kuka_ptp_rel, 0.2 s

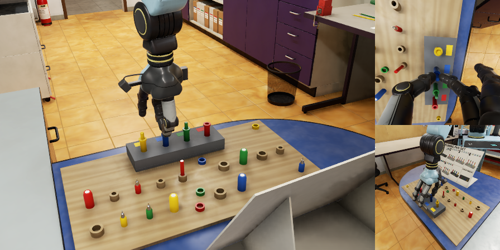R joints 18 47 -8 96 7 32 9, 721 -298 104, 6 -6 -100, 79 -61 8, 4, tips 0 -15 176, 30 95 176, 0 12 178, -30 95 176. Torso joints 530. Camera 254 378 566, 44 -75 -49, -87 -49 -3

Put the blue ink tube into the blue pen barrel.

PTP_REL {A1 0.07, A2 0.23, A3 0.05, A4 -0.02, A5 0.03, A6 -0.23, A7 -0.05}
GRIP(0.0)
